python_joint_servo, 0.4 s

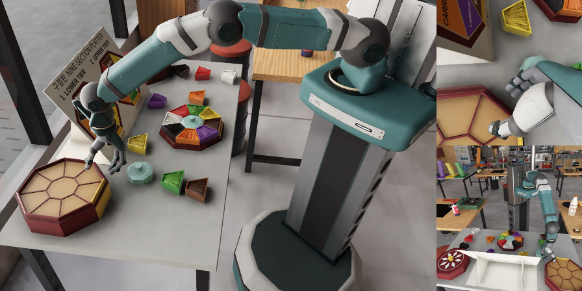R joints 36 75 51 54 150, 614 -397 77, 60 -6 -80, -80 8 -60, 59, tips 15 12 125, 21 87 126, 4 85 126. Torso joints 737. Base. Camera 851 331 793, -52 -54 -67, -74 67 3
arm.servo_j([0.628, 1.310, 0.895, 0.941, 2.610])
arm.gripper.move(0.059)
arm.move_thumb(0.015, 0.012, 0.125)
arm.move_index(0.021, 0.087, 0.126)
arm.move_middle(0.004, 0.085, 0.126)
torso.move(0.737)
base.move(0.000, 0.000, 0.000)

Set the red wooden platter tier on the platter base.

arm.servo_j([0.628, 1.349, 0.865, 0.931, 2.611])
arm.gripper.move(0.035)
arm.move_thumb(0.015, 0.020, 0.125)
arm.move_index(0.021, 0.070, 0.126)
arm.move_middle(0.004, 0.071, 0.126)
